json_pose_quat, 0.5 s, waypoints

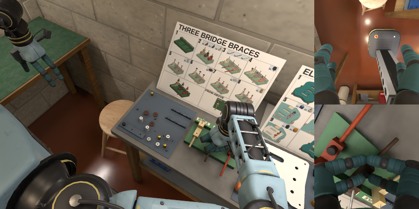R 464 -389 890, 0 0 -100, -67 75 0, 0, tips 19 -6 110, 19 7 109, -19 10 109, -19 -10 109. L 318 250 1047, 0 0 -100, 0 -100 0, 112, tips 19 66 131, 19 -66 131, -19 -66 131, -19 66 131. Base. Camera 93 -344 1553, 51 29 -81, 52 -86 2
{"right": {"position": [0.464, -0.389, 0.890], "rotation": [0.001, 0.356, -0.935, 0.000], "gripper": 0.000, "thumb": [0.019, -0.006, 0.110], "index": [0.019, 0.007, 0.109], "middle": [-0.019, 0.010, 0.109], "ring": [-0.019, -0.010, 0.109]}, "left": {"position": [0.318, 0.250, 1.047], "rotation": [0.000, 1.000, 0.000, -0.001], "gripper": 0.112, "thumb": [0.019, 0.066, 0.131], "index": [0.019, -0.066, 0.131], "middle": [-0.019, -0.066, 0.131], "ring": [-0.019, 0.066, 0.131]}, "base": [0.000, 0.000, 0.000]}

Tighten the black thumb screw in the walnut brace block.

{"right": {"position": [0.461, -0.368, 0.889], "rotation": [0.001, -0.205, -0.979, 0.001], "thumb": [0.019, -0.005, 0.106], "index": [0.019, 0.003, 0.106], "middle": [-0.019, 0.004, 0.105], "ring": [-0.019, -0.004, 0.105]}}
